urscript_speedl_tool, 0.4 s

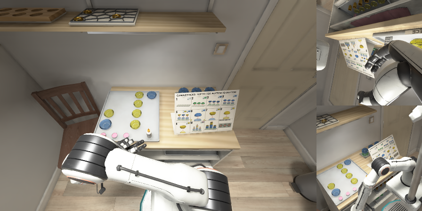R -101 648 256, 81 -54 22, 33 73 60, 65, tips 21 23 177, 34 110 178, 9 110 178, -14 57 94, -30 55 85. Base. Head 0 50. Camera 828, 0 77 64, 100 0 0

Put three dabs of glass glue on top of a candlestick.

speedl(in_tool([-0.034, 0.011, 0.014, -0.05, -0.53, -0.44]), a=5)
rq_move(133)
set_thumb([0.000, 0.000, 0.000])
set_index([0.000, 0.000, 0.000])
set_middle([0.000, 0.000, 0.000])
set_ring([0.000, 0.000, 0.000])
set_little([0.000, 0.000, 0.000])
set_base([0.000, 0.000, 0.000])
set_head([0.00, 0.00])
